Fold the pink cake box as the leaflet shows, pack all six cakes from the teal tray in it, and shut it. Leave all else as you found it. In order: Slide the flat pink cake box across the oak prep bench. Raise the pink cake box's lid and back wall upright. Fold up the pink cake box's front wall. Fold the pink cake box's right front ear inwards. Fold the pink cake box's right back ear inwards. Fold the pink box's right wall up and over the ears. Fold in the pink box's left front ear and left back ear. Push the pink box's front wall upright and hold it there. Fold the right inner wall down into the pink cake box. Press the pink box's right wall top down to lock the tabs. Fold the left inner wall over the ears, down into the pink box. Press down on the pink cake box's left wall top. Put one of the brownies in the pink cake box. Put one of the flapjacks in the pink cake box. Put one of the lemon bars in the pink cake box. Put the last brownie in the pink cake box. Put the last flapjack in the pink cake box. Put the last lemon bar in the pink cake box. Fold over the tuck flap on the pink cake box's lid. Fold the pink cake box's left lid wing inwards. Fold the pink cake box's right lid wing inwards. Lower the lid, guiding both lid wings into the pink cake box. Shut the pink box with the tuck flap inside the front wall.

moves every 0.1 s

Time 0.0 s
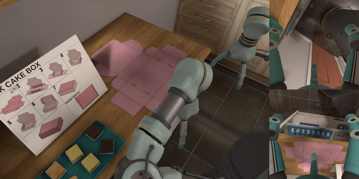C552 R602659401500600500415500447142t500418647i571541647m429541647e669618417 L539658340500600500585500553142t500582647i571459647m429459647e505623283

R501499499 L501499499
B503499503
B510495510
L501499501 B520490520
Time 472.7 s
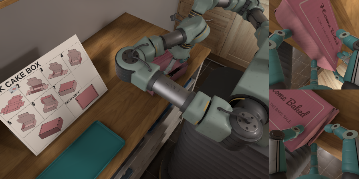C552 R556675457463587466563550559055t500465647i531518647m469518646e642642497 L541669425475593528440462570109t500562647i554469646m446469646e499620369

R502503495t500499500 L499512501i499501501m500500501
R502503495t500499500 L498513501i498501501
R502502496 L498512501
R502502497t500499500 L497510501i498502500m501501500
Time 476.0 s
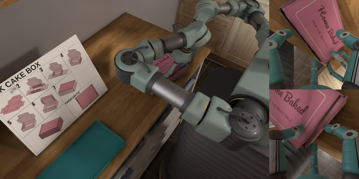C552 R559685453463586466563551559056t500464647i531518647m469518646e646647497 L542672422475593528440463570108t500562647i553470647m446469647e498620368

L500491496
R501501498
hold
hold
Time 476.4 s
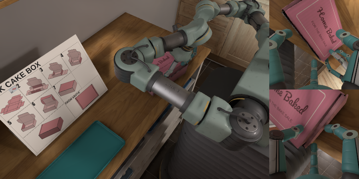C552 R560686452463586466563551559055t500464647i531518647m469518646e646647497 L542669421475593528440463570108t500562647i554469647m446469646e498619367

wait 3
L500499498
hold
hold
R501502498 L493491490502504501500e492501487
R502504497 L486482483503507501500
R501506497 L480477477504510502500
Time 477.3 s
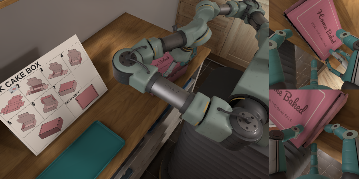C552 R560686452463586466563551559056t500464647i531518647m469518646e646647497 L540667419476592530442461572108t500562647i554469647m446469646e496619364

R501506498 L477476475504512502500
R501507498 L475480473504513503500
R502507499 L474483473504514503500
R502507499t500501500 L473486473505515503500
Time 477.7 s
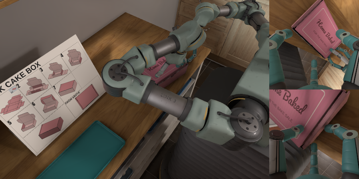C552 R560689452463586466563550559055t500465647i531518647m469518646e647648496 L533660412478590537454457577108t500562647i554469647m446469646e490617349

R501506498 L471488474506516502500
R501504498 L470489473506517502500
L468490472506517502500
L467490471506517502500
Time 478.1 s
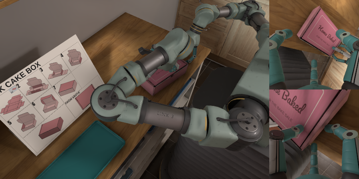C552 R560690452463586466563551559055t500464647i531518647m469518646e647649496 L523657404483587547469451581108t500562647i554469647m446469646e485620328

L465492470506517502500
L463493470506517502500
Rt500501499 L464494472506517502500
L473495480505512501500
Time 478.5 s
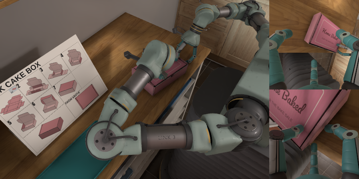C552 R560690452463586466563551559055t500464647i531518647m469518646e647649496 L514655396490584554484445582108t500562647i554469647m446469646e485627305

hold
Rt500501500
hold
Rt500501501
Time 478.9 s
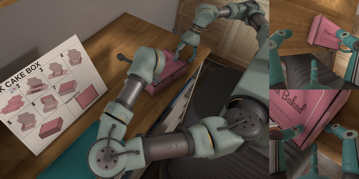C552 R560690452463586466563550559056t500464646i531518647m469518646e647649496 L508654392494582557491443581108t500562647i554469647m446469646e486629298

L501499499
R501498499
R501496499
R501492499
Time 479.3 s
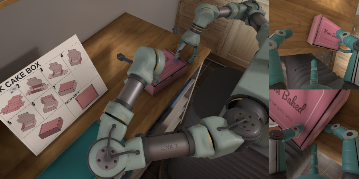C552 R560690452463586466563550559055t500464647i531518647m469518646e647649496 L508654392494582557491443581108t500562647i554469647m446469646e486629298

R501487499
R501483500
R502479501t500499500
R504476503
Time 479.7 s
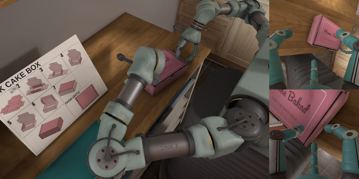C552 R560686452463587466563550559055t500465647i531518647m469518646e647647497 L508654392494582557491443581108t500562647i554469647m446469646e486629298

R507472507
R510469510
R514466513
R516465515
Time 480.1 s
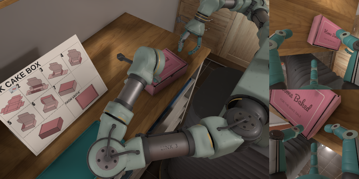C552 R563677455463587466563550559055t500464647i531518647m469518646e649642497 L508654392494582557491443581108t500562647i554469647m446469646e486629298

R517465518
R518466519
R521467520
R524468521
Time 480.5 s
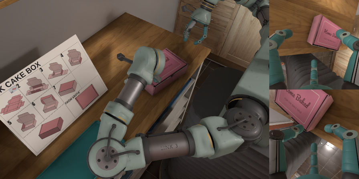C552 R569665462463587466563550559055t500464647i531518647m469518646e655637496 L508654392494582557491443581108t500562647i554469647m446469646e486629298

R526468523
R523474520
R515483513
R508491506
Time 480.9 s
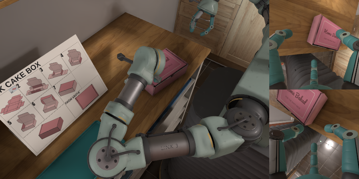C552 R576657468463586466563550559055t500464647i531518647m469518646e662633495 L509654392494582557491443581108t500562647i554469647m446469646e486629298

hold
R501498500
hold
Rt500496500i503502500m497502500 Lt500504500i504498500m496498500
Rt500488500i511506500m489506500 Lt500512500i511493500m489494500
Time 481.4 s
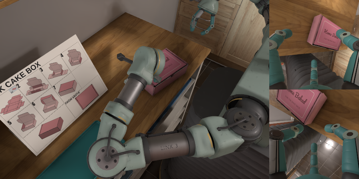C552 R576657469463587466563550559059t500462647i532519647m468519646e662633495 L508654392494582557491443581112t500564647i556468647m445468647e486629298

Rt500480500i518510500m482510500 Lt500519500i516490500m483490500
Rt500475500i522513500m478513500 Lt500515500i513492499
Rt500472500i524514500m476514500
Rt500473499i524514499m476514499 Lt500503500
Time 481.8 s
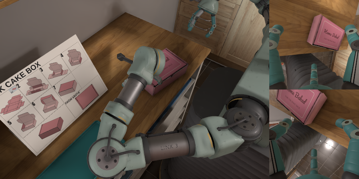C552 R576657469463587466563550559118t500432647i558533648m442533647e662633495 L508654392494582557491443581142t500581647i570459646m429459646e486629298

Rt500482499i517510499m483510499
hold
Rt500497500 Lt500499500
Lt500499500
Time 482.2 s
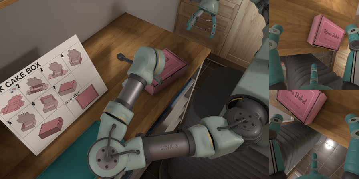C552 R576657469463587466563550559142t500418646i571541646m429541646e662633495 L508654392494582557491443581142t500582647i570459646m429459646e486629298

hold
hold
hold
hold
